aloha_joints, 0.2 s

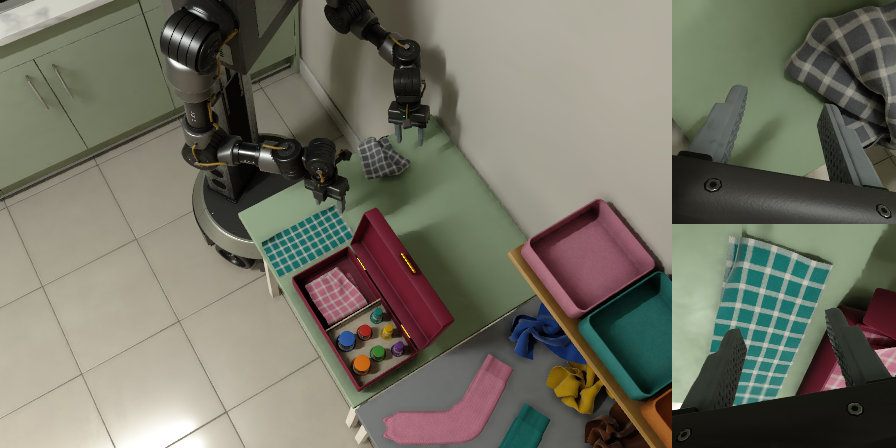R joints -6 6 -12 114 -11 -97 -67, 395 -228 127, 19 -7 -98, 98 1 19, 60. L joints 13 2 -18 86 -47 -74 -15, 498 83 94, 27 -20 -94, -96 -16 -24, 54. Torso joints 944. Base. Camera 714 -936 1753, -16 37 -91, 89 46 3
[0.233, 0.037, -0.320, 1.498, -0.829, -1.288, -0.267, 0.49, -0.102, 0.113, -0.202, 1.991, -0.184, -1.699, -1.171, 0.55, 0.944, 0.000, 0.000, 0.000]

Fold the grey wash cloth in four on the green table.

[0.231, 0.016, -0.281, 1.505, -0.877, -1.332, -0.267, 0.49, -0.101, 0.114, -0.203, 1.992, -0.184, -1.699, -1.170, 0.55, 0.944, 0.000, 0.000, 0.000]
